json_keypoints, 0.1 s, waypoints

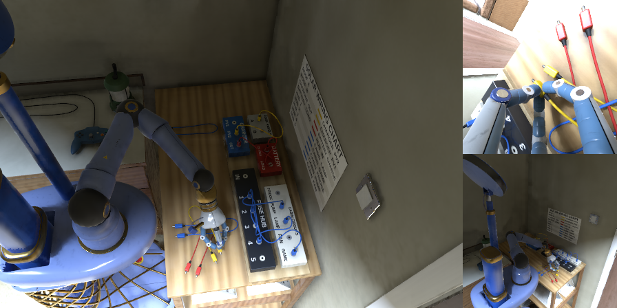R 430 -69 835, 13 -59 -80, -17 78 -60, 8, tips 0 -7 144, 13 6 145, -13 6 145. Base. Camera 350 -536 2098, 12 55 -83, 99 -15 4
{"arm": {"points": [414.5, 2.0, 930.5, 432.7, -79.5, 843.3, 427.9, -57.9, 826.5], "thumb": [0.0, -7.4, 143.5], "index": [12.8, 5.6, 144.6], "middle": [-12.9, 5.9, 144.6]}, "base": [0.0, 0.0, 0.000]}

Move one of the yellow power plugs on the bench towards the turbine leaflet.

{"arm": {"points": [415.4, 2.5, 938.5, 432.1, -75.9, 848.6, 428.7, -60.3, 836.6], "thumb": [0.0, -5.0, 142.4], "index": [2.9, 1.8, 139.6], "middle": [-3.1, 2.1, 139.5]}, "base": [0.3, 0.4, 0.000]}
